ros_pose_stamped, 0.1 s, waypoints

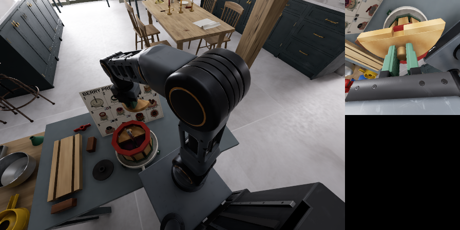R 406 77 1087, 1 -1 -100, -72 -70 0, 17. Base. Camera 0 127 1522, 48 -31 -82, -55 -84 0
pose: {position: {x: 0.4059, y: 0.0774, z: 1.0870}, orientation: {x: 0.922, y: -0.388, z: 0.005, w: 0.001}}
gripper: {position: 0.0168}
base: {forward: 0.0000, left: 0.0000, turn_left: 0.000}

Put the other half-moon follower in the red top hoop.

pose: {position: {x: 0.3079, y: 0.1433, z: 1.0810}, orientation: {x: 0.989, y: -0.146, z: -0.001, w: 0.000}}
gripper: {position: 0.0000}
